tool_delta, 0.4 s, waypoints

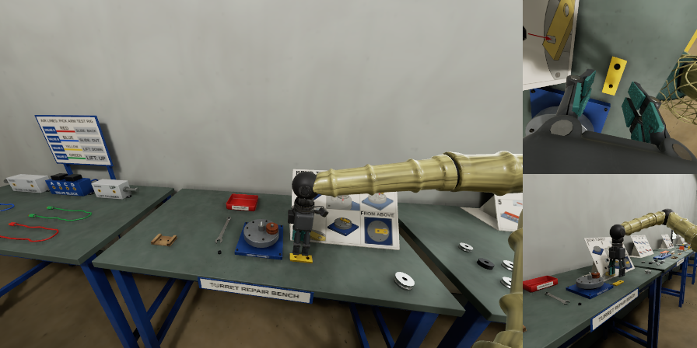R 138 463 486, 0 100 1, -13 1 -99, 58. Base. Camera 532, 0 37 93, 100 0 0

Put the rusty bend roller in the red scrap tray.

R431451434500500500504 B500500500
